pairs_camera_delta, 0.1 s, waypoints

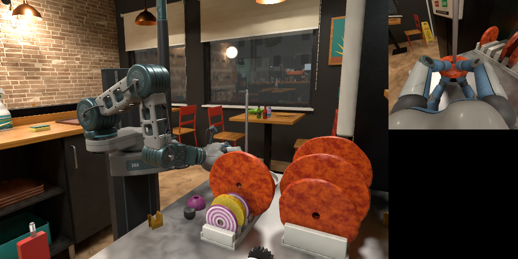R 164 111 953, 87 12 47, 20 80 -57, 20, tips 0 -19 155, 19 0 156, 0 20 155, -20 0 155. Base. Camera 382, -3 -98 -19

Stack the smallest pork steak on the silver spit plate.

position x=+0 y=-1 z=+0 grip=-15 thumb thumb_x=+0 thumb_y=+13 thumb_z=-7 index index_x=-22 index_y=-2 index_z=-14 middle middle_x=+0 middle_y=-20 middle_z=-12 ring ring_x=+21 ring_y=-2 ring_z=-12 | base forward=+0 left=+0 turn_left=+0.0
